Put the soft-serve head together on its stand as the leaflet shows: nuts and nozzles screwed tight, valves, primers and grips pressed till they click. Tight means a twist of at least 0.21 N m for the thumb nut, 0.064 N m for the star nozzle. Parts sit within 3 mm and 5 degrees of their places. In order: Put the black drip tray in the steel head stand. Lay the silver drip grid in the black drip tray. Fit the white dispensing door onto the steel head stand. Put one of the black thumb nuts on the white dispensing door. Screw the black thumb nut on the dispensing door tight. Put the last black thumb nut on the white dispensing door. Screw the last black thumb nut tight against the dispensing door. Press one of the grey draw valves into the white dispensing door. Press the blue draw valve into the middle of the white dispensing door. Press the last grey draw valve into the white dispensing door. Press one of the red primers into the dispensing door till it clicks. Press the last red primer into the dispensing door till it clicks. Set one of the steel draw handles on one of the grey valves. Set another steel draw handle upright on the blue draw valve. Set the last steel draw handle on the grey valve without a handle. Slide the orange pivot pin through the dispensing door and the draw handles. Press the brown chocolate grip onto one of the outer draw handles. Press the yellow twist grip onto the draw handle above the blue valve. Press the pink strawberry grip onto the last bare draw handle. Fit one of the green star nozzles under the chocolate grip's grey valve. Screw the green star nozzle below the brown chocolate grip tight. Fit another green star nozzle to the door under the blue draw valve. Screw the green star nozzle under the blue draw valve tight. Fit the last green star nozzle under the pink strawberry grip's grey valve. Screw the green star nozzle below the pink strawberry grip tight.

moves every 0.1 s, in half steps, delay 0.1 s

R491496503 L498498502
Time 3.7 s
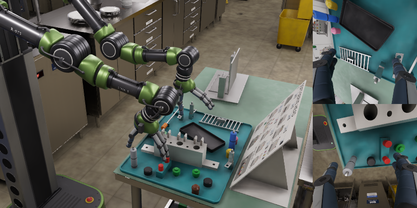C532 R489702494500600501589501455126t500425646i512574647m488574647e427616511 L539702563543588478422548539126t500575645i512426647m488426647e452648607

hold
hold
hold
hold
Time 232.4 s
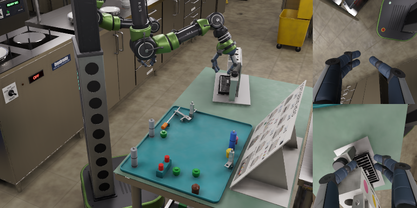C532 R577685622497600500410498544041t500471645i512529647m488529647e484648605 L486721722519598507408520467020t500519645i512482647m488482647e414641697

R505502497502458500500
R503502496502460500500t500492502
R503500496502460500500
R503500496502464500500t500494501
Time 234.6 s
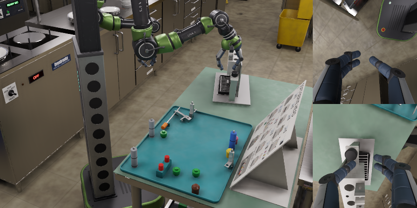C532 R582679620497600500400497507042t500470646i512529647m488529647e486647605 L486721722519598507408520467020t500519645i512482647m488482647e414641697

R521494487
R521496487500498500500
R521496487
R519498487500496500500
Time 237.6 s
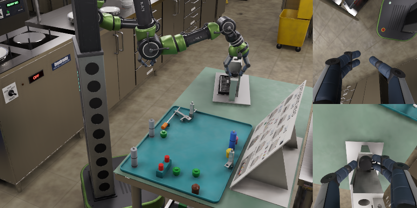C532 R590685615498600500400498505034t500474646i512525647m488525647e490647605 L486721722519598507408520467020t500519645i512482647m488482647e414641697

Rt500505500i500495500m500495500
Rt500505500i500495500m500495500
Rt500501500i500499500m500495500
Rt500502499i500498499m500499499
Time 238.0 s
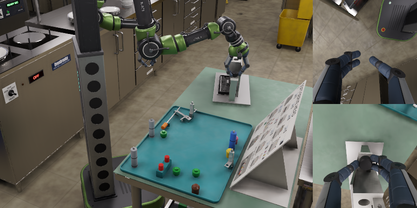C532 R590685615498600500400498505024t500479646i512521647m488519647e490647605 L486721722519598507408520467020t500519645i512482647m488482647e414641697

Rt500510496i500492497m500494497
Rt500518493i500486495m500488495
R496500501500502500500t500520492i500484495m500486495
R491498504500504500500
R484498507500506500500i500484494m500486495
R482498509500506500500t500520491i500483494m500485495
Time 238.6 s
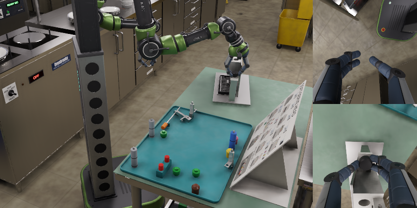C532 R590685616498600500400498507021t500480645i512519646m488518646e490647605 L487721722518598507407520467020t500519645i512482647m488482647e414641697

R480498511500506500500t500522490
R477498512i500486494m500487495
R475498514502506502500i500487495m500489496
R473498515502506502500i500486494m500488495
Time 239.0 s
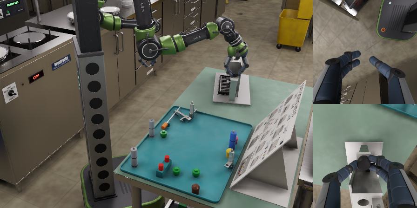C532 R589685616499600499400499510021t500477645i512516646m488514645e488647605 L487721722518598507407520468020t500519645i512482647m488482647e414641697

R470498519502506502500
R468500521502506502500
R466500520
R466500520502506502500
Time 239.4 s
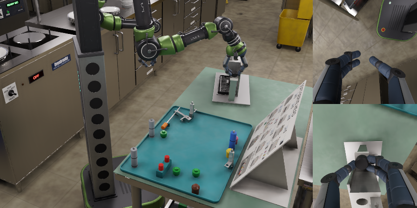C532 R588685617500600500401500513021t500473646i512512645m488509643e487647605 L487721722518598507407520468020t500519645i512482647m488482647e414641697

R467500523
R468502519499506504500i500491496m500498499
R467502512t500530489
R470500499497508504500t500524490m500499500
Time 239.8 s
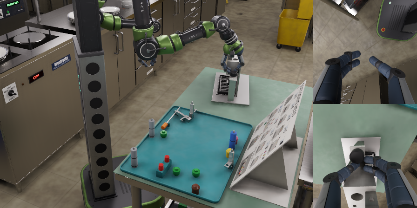C532 R585685622499600500401499515001t500486643i512505641m488503641e485647605 L487722723518598507408519467020t500519645i512482647m488482647e413641697

R478498498t500511497i500496500m500497500
R501500494500500500500t500507498i500495499m500495499
Rt500507498i500494499m500494499
Rt500508497i500492498m500493498
